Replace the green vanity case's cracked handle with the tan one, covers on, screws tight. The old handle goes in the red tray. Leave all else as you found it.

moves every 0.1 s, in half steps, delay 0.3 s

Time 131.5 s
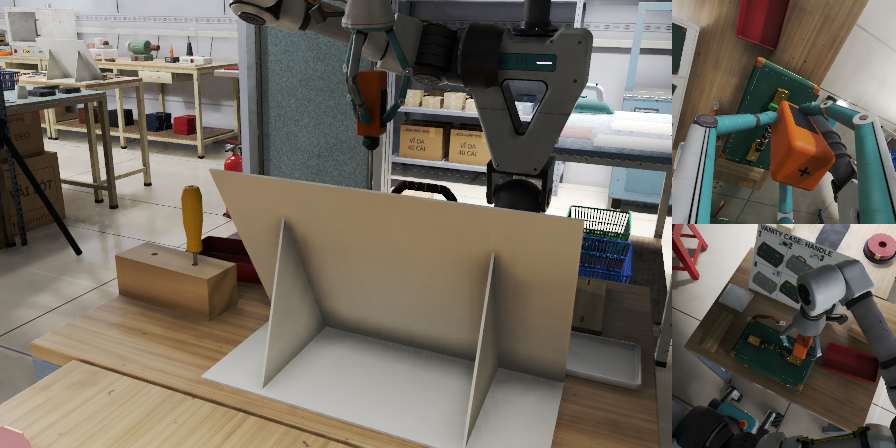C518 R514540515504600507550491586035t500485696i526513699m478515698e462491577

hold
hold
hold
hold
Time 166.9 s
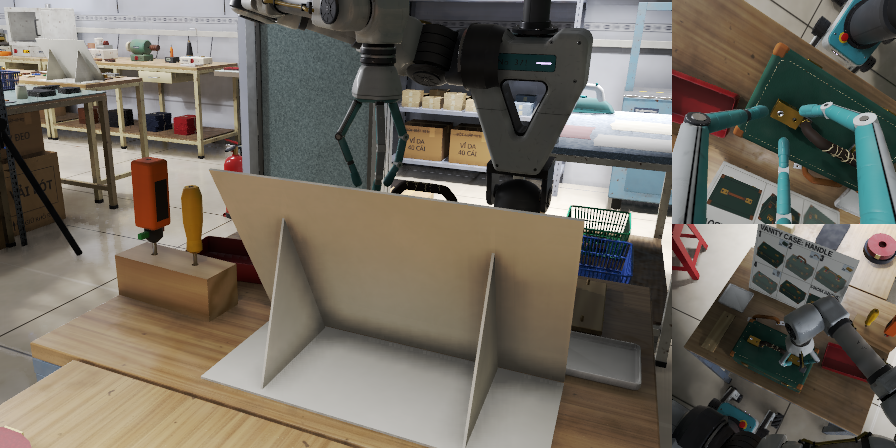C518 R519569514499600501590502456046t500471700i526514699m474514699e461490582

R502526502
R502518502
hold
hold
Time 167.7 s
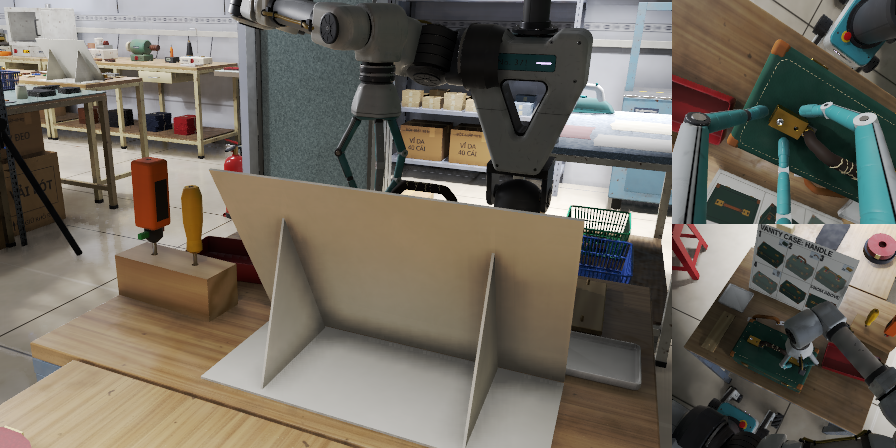C518 R519576514499600501590502456046t500471700i526514699m474514699e460493581

Rt500505500i496498500m504498500
Rt500505500
Rt500505500i496498500m504498500
Rt500505500i496498500m504498500
Rt500505500i496498500m504498500
Rt500501500i496498500m504498500
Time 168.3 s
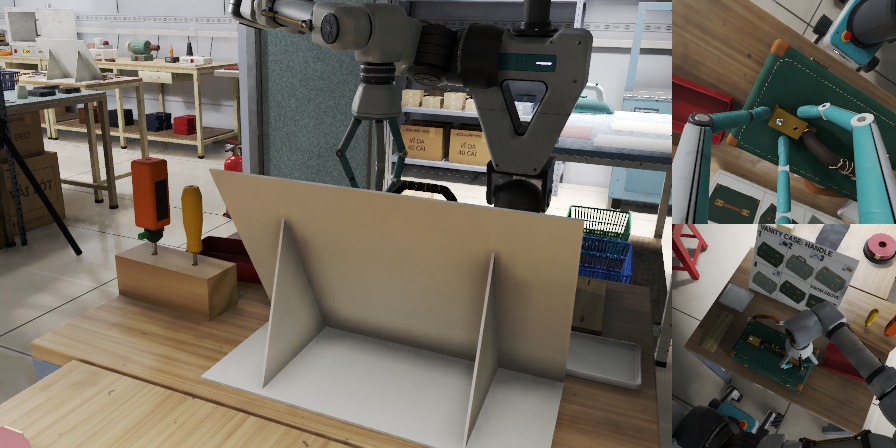C518 R519576514499600501590502456038t500475699i523513699m477513699e460493581

Ri500501500m504498500
Rt500505499i496498499m504498499
Rt500510497i490494497m509495497
Rt500511497i488493496m510494496
hold
Ri488494496m511494496
hold
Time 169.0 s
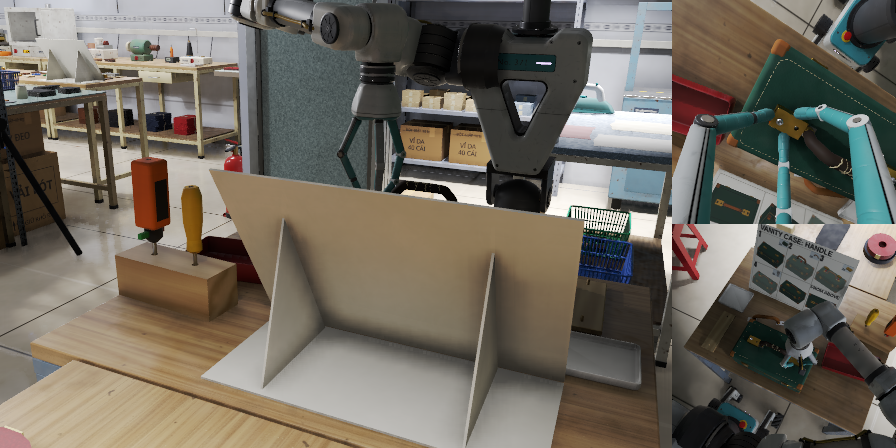C518 R519576514499600501590502456029t500480699i519510699m482510699e460493581

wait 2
R504496500t500511497i486493496m513494496
R504492500t500513496i485492495m515494495
R504488500
R504486500
R504484500i484493495m515493495
R504484500
R504484500
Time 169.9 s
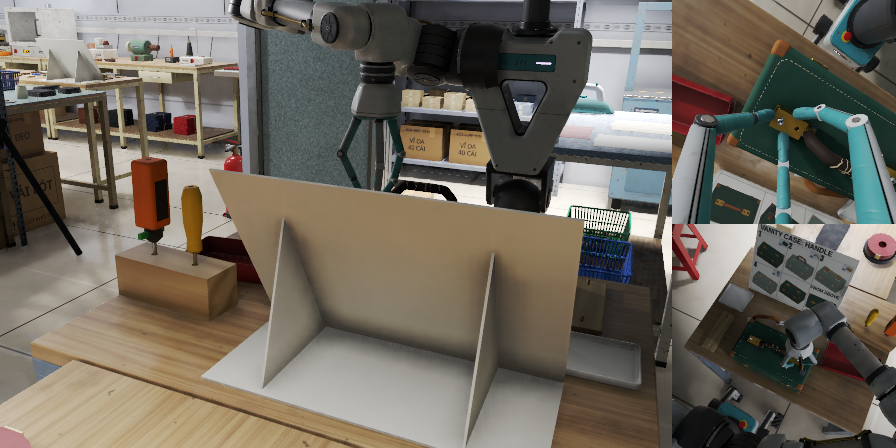C518 R519576514499600501590502456027t500481699i519509699m483510699e460493581

R504484500t500509498m515492495
R504486500
Ri483493494
hold
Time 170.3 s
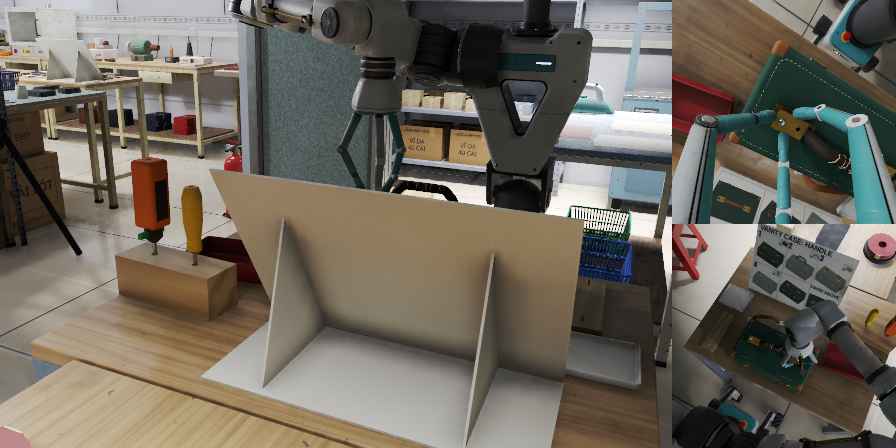C518 R519574514499600501590502456026t500483698i518510699m483510699e461492581

hold
R502496504t500509497i483494495m516494495
R502496510
R503496520
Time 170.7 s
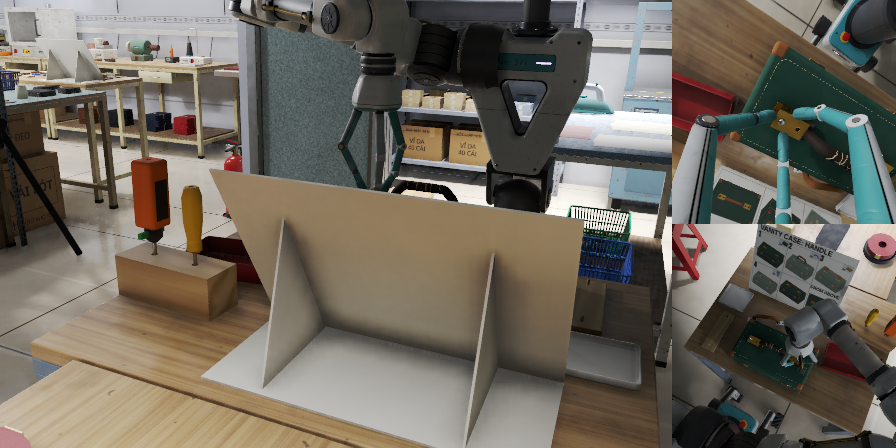C518 R519573514499600501590502456026t500482699i518510699m482509699e461492582

R505498528e497504528
R509498534
R511496536i483493494m517493494
R513496538
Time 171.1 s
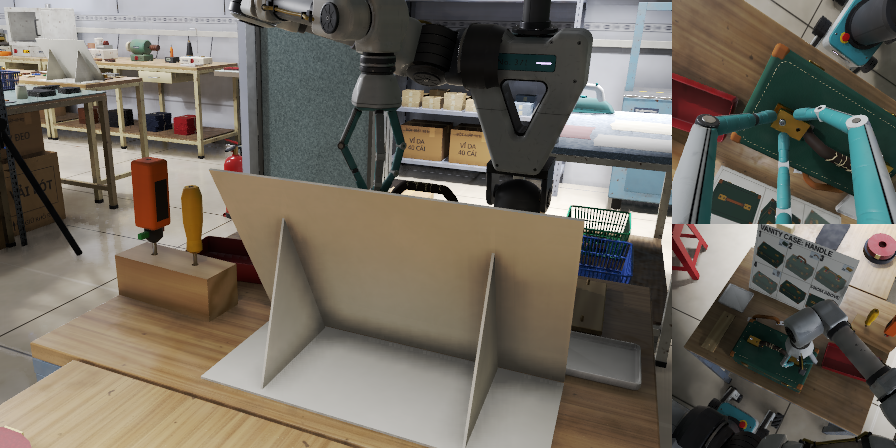C518 R519573516499600501590501456026t500483698i518511699m482510699e460492584

R515496538
R517498537
R515502534
R513512528t500508498m518494494
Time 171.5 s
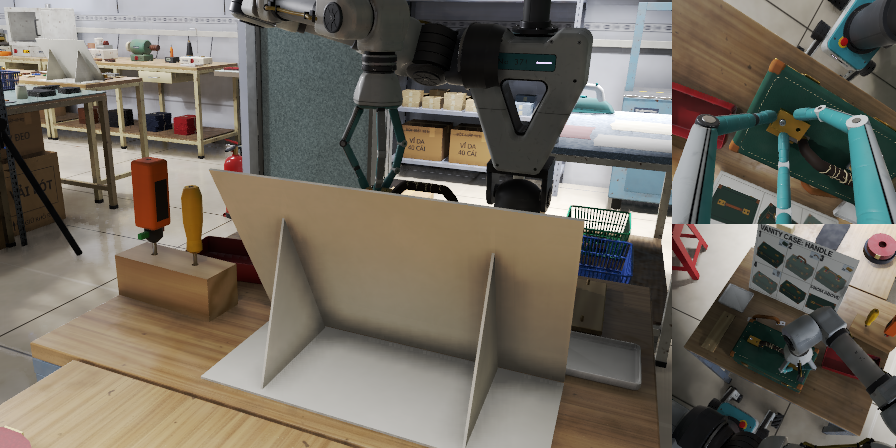C518 R520573521499600500590501456026t500483698i518511699m482510699e460493588

R509520520
R508522514
R506516508
R506510504
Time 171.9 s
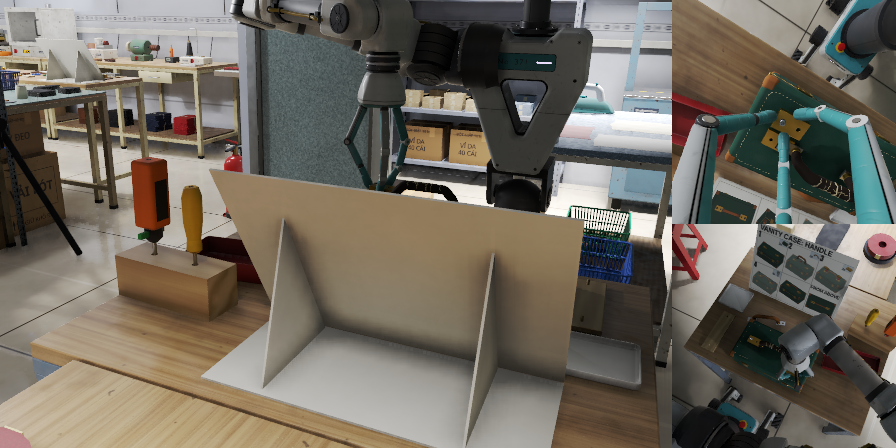C518 R522574527499600500590502456026t500483698i518511699m482510699e459494590

Rt500507498i482494494m517494494
hold
hold
hold
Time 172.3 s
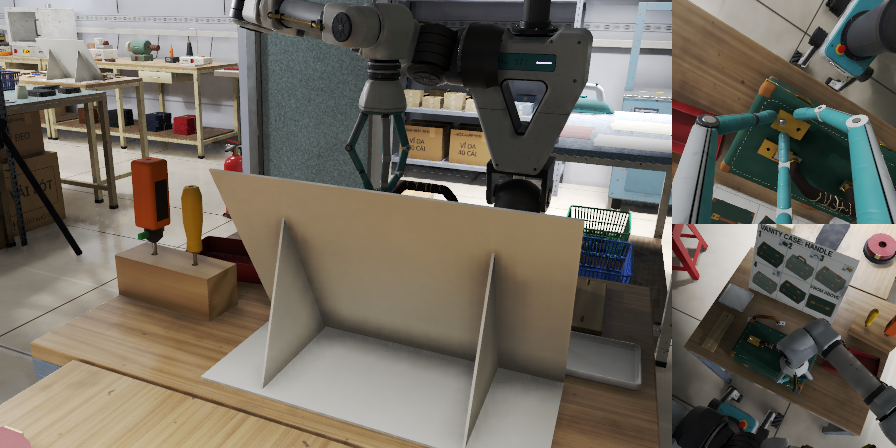C518 R522576528499600501590502456026t500483698i518511699m483511699e459495590

hold
R502500500
R504502500
R504504502
R504504502
hold
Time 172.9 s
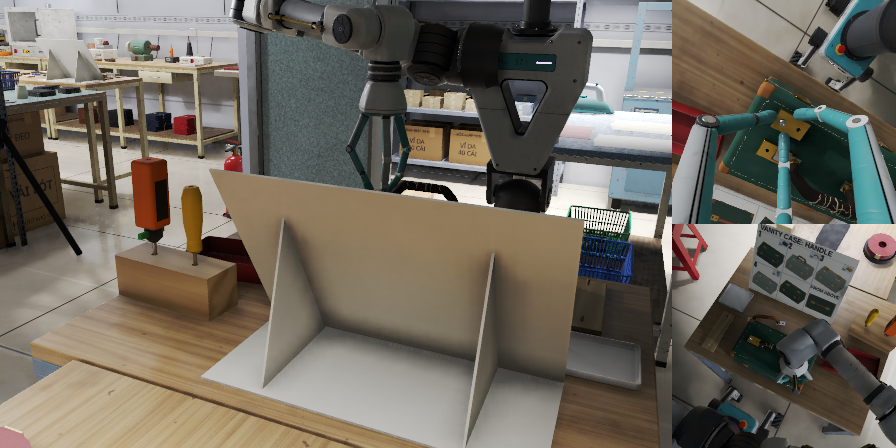C518 R523577528499600501590502456026t500483698i518511699m482511699e459495590

R502502500t500506499i482495494m518494494
R502504500
R502504500
R504506500
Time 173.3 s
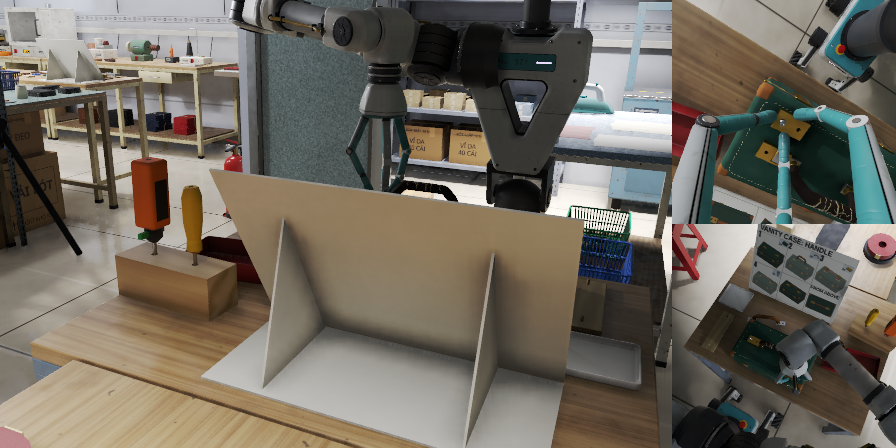C518 R523578528499600501590502456026t500483698i518511699m482511699e459496590

Rt500506498m518495494
R502498500
hold
hold
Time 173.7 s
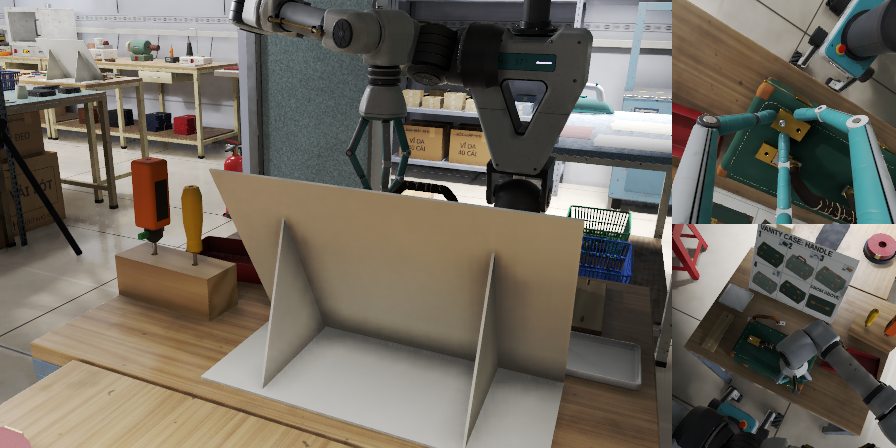C518 R523579528499600501590501456026t500483699i518511699m482510699e459496590

hold
R504498500
hold
Rt500505499i483495495m516496495
Rt500502499i493498498m507498498
Rt500499500i500501500m500501500
Ri501501500m499501500
Rt500499500i501501500m499501500
Rt500498500i502501500m499501500
Rt500496500i503502500m497502500
Rt500490500i507504500m492504500
Ri505503500
Rm495502500
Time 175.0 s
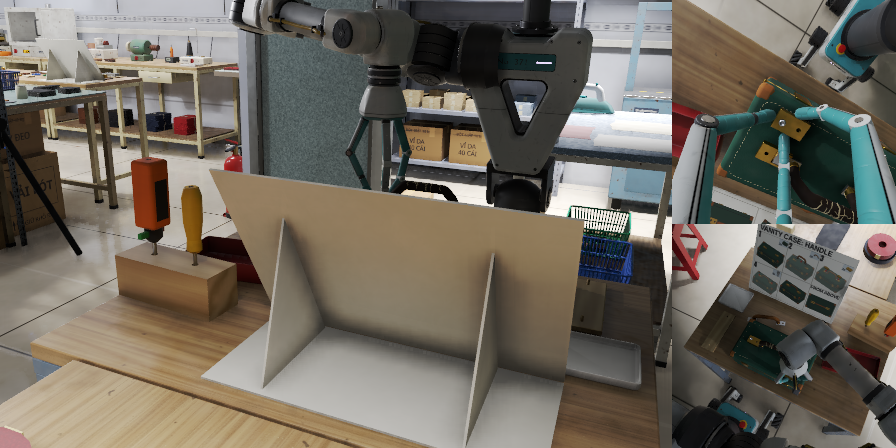C518 R523579528499600501590501456032t500480699i521512699m480512699e459496590

hold
hold
R502496502
R502494502
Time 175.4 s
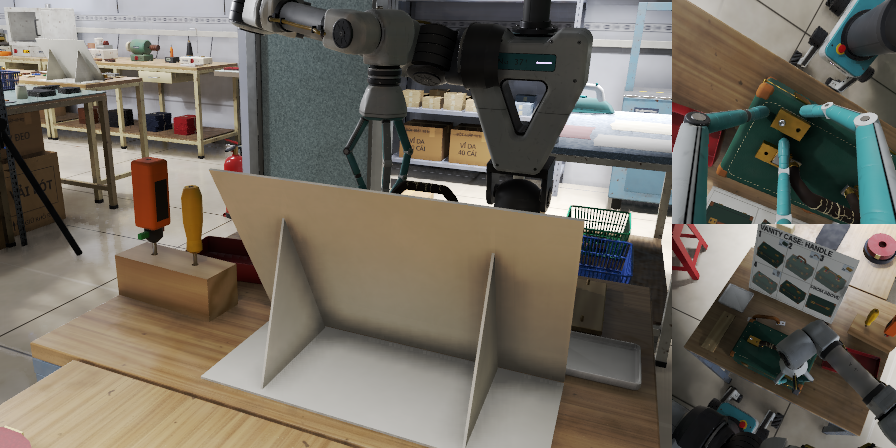C518 R523579528499600501590502456047t500471699i526515699m473515699e459496590

R502488502
R504484502m501500500
R504478500
R504472500
R504468498500498500500
R506466498500494500500
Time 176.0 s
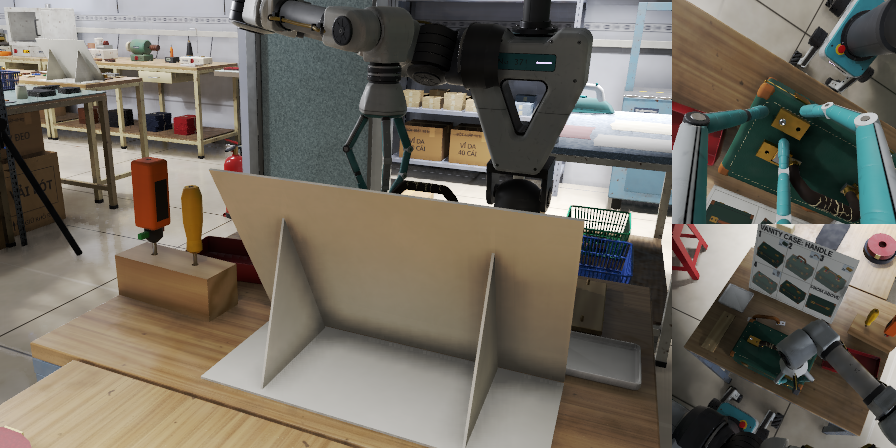C518 R523577528499600501590502456047t500471699i526515699m473515699e459496590

R508468498500484500500
R512472498500474500500
R514474496500464500500
R516474494500458500500
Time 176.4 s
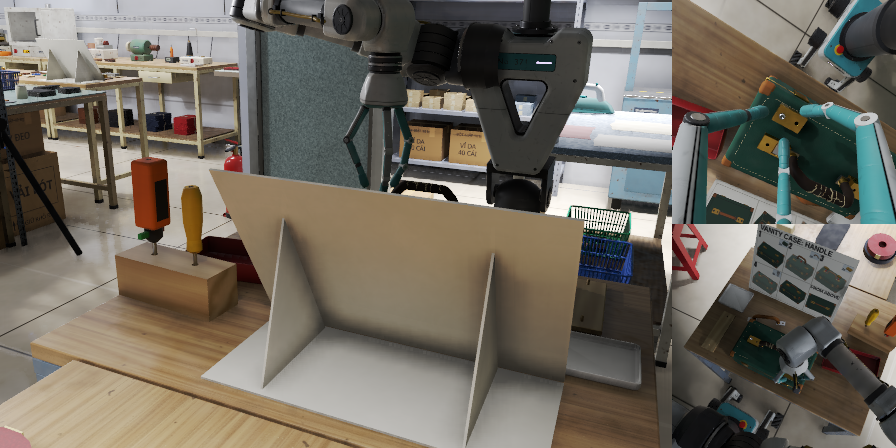C518 R523573528499600501591501458047t500471699i526515699m474515699e459495590

R518474493500452500500
R518472491500450500500e506486488
R518472491500448502500
R520470493500448500500
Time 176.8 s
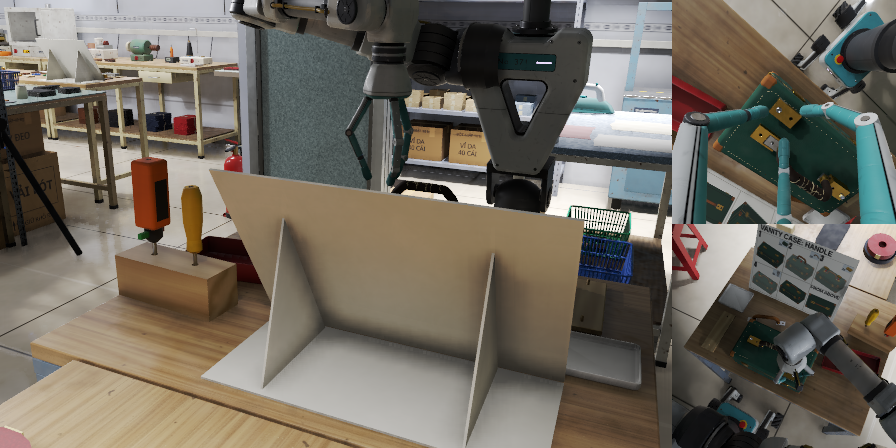C518 R525568527499600500598501479047t500471699i526515699m474515699e460493588

R520470493500448500500
R522472493500448500500
R524478489500448500500
R526484485500448500500
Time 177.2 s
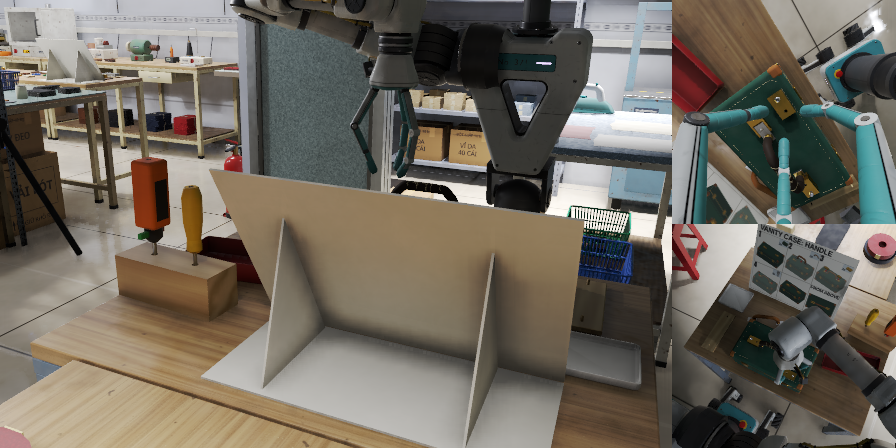C518 R527564526498600500600502507047t500471699i526515699m474515699e461490585

R529490479500448500500
R531494477500450500500
R533494475500448500500e507494462
R533494477500448500500e509492464
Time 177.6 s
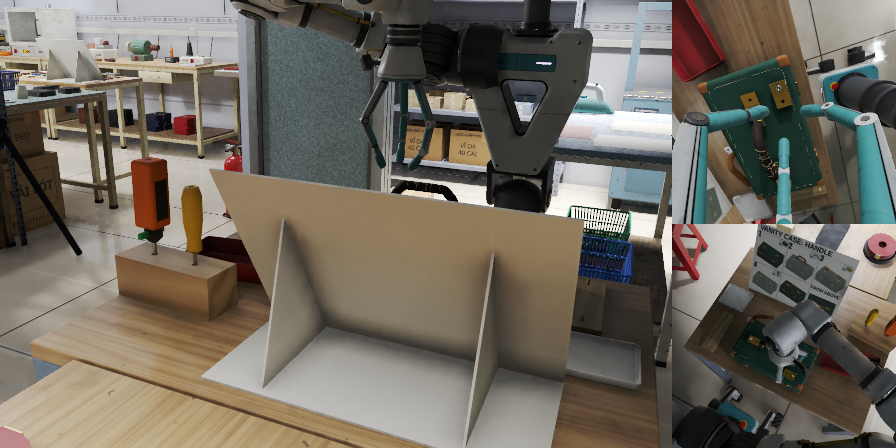C518 R530561525499600500594501535047t500471699i526515699m474515699e462488580

R531494477500448500500e509492466
R531496477498448500500
R531496477498448500500
R531496477498448500500
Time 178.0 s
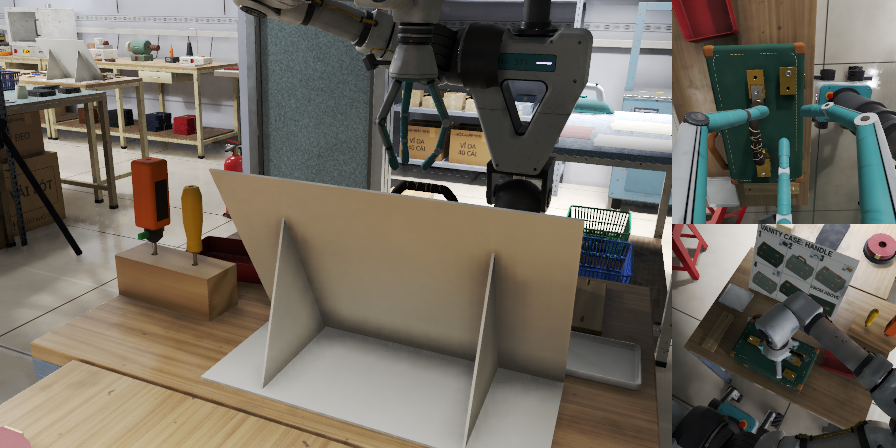C518 R534561521499600500582501557047t500471699i526515699m474515699e463487575

R531496475500450500500
R531496475500450500500
R531498475500448500500
R531498475500448500500
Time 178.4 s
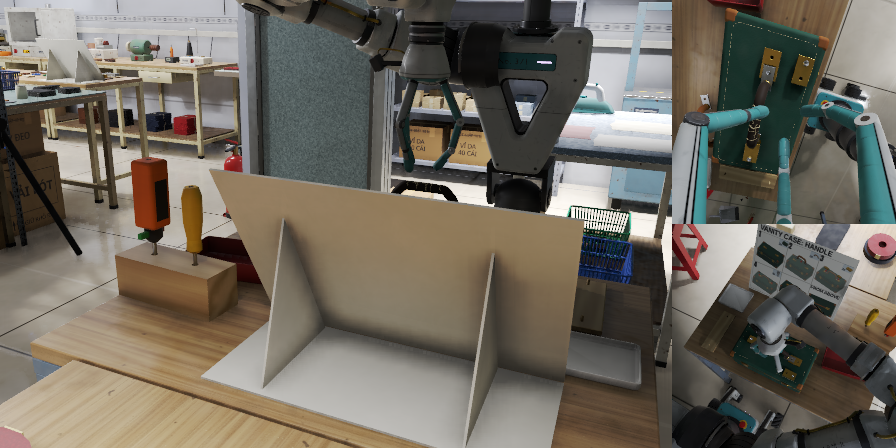C518 R538560518499600499563502577047t500471699i526515699m474515699e465486568

R531496475500448500500e511502466
R531496475500448500500e513502466
R531496477498448500500e515502468
R531496477498448500500e513506468
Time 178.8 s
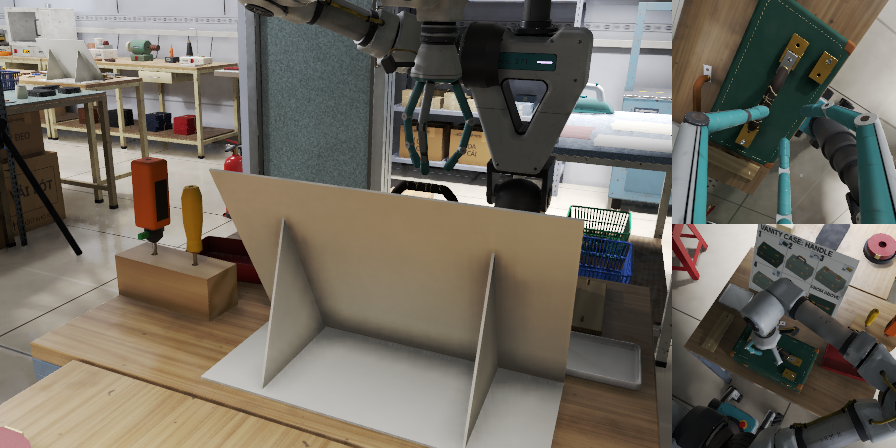C518 R541560514499600499539501592047t500471699i526515699m474515699e468486561

R531498477498448500500e513506468
R531498475500448500500
R531498475500448500500
R531498475500448500500
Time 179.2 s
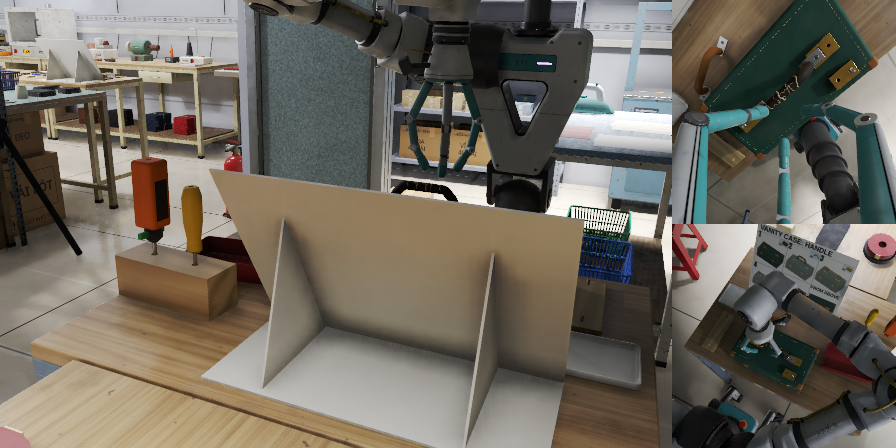C518 R545560510500600498512502599047t500471699i526515699m474515699e470486555

R531498475500448500500
R531496475500448500500
R531496475500448500500
R533496477498448500500
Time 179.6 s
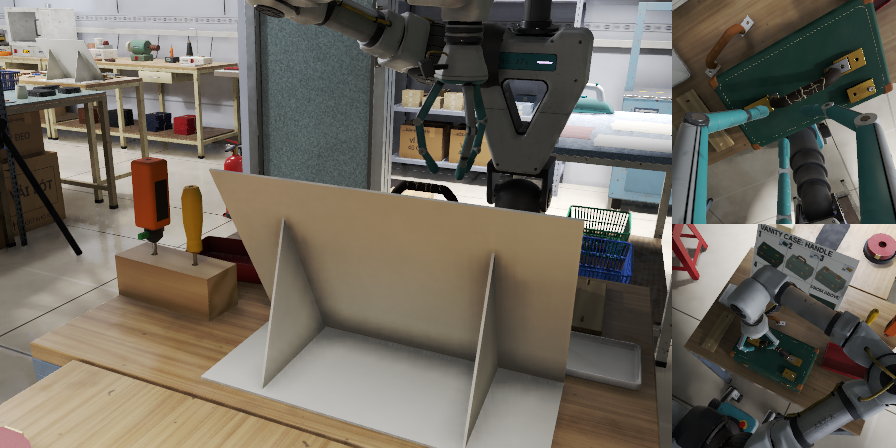C518 R549560505500600499484501599047t500471699i526515699m474515699e473487548

R531498479498448500500
R527500481500448500500
R519504483500450500500e507512482
R512508486500450500500e502514486
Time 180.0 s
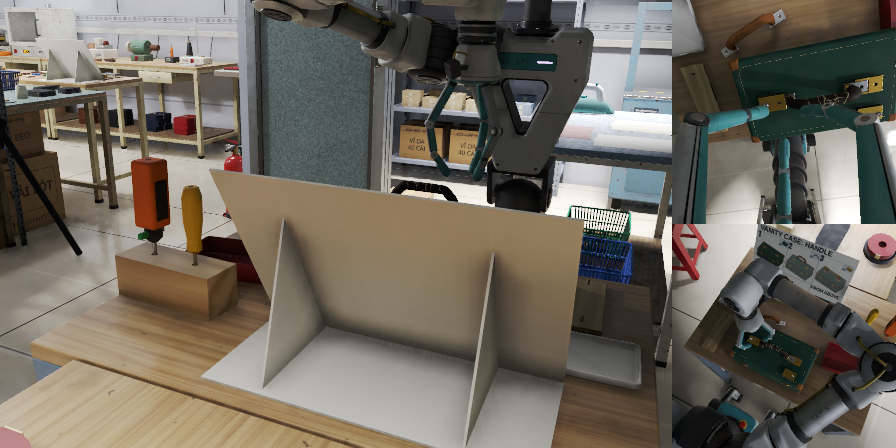C518 R553560501501600499456501590047t500471699i526515699m474515699e477488542

R508512490500450500500e500516492
R506510492500452500500
R506510492500454500500
R506510494498458500500
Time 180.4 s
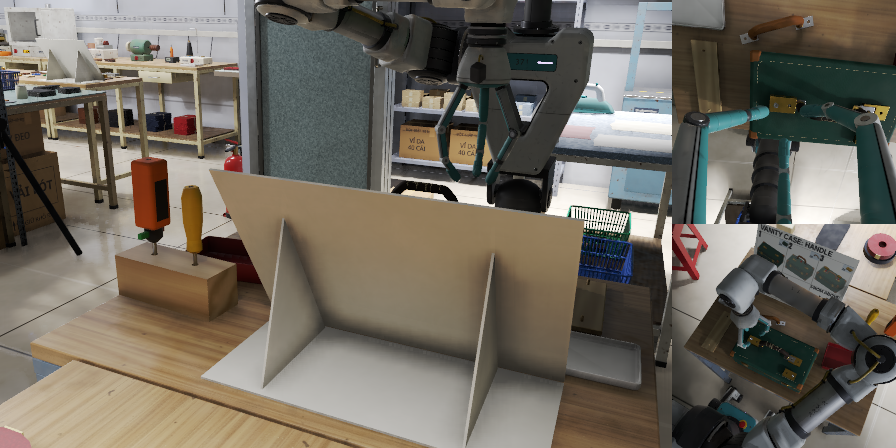C518 R555561497501600499431501572047t500471699i526515699m474515699e479490537

R506516494498464500500
R504520496500472500500
R506524496500480500500
R504526498500486500500
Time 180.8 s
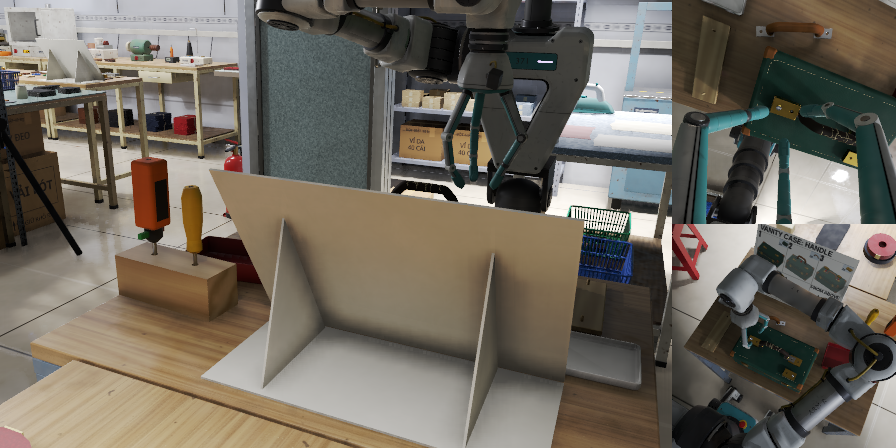C518 R556563496501600499417502556047t500471699i526515699m474515699e479492536

R504524498
R502520500500494500500
R502514500
R502510502
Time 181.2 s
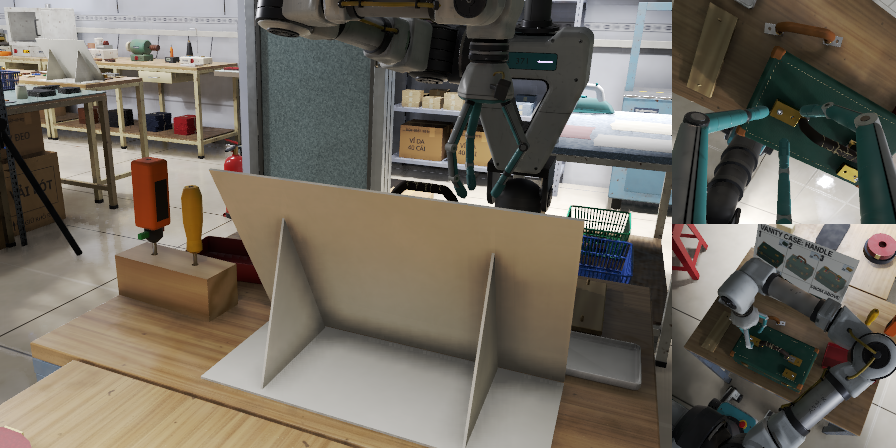C518 R556567495502600499411502545047t500471699i526515699m474515699e479496535

hold
hold
hold
hold
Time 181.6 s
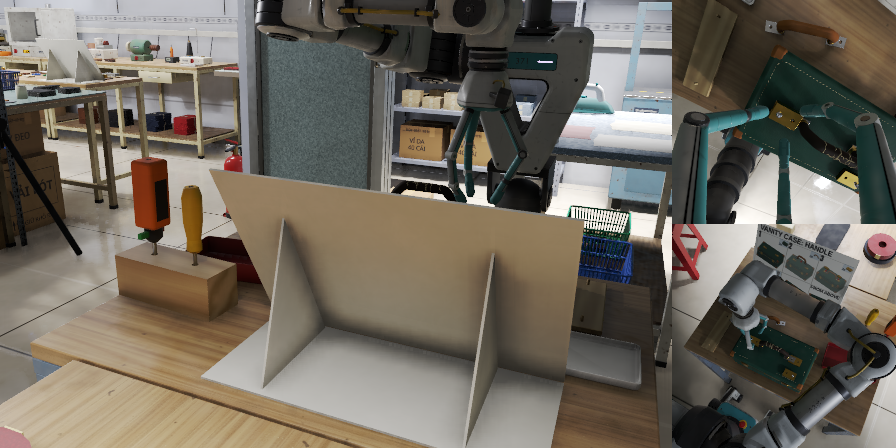C518 R556569495502600499410502544047t500471699i526515699m474515699e479497534

R504504502
R504510502
R504516502
R504522502
R502524502
R502526502
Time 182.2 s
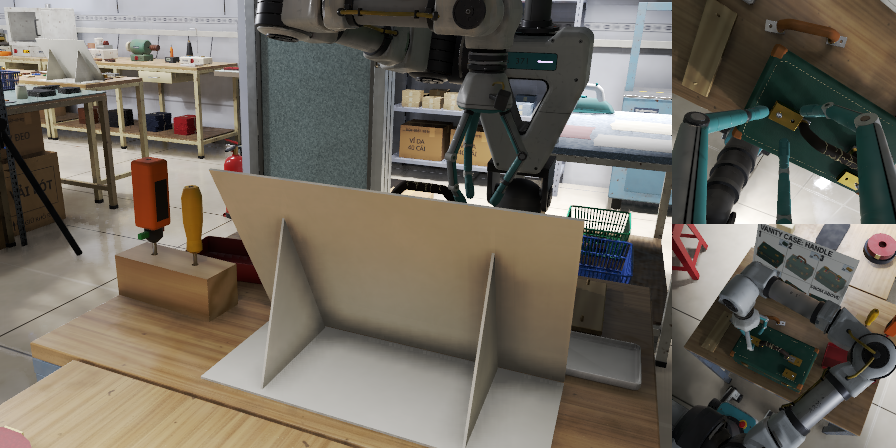C518 R556570495502600499410502544047t500471699i526515699m474515699e479497534

R502524502
R504520502
R504512502
R504506502
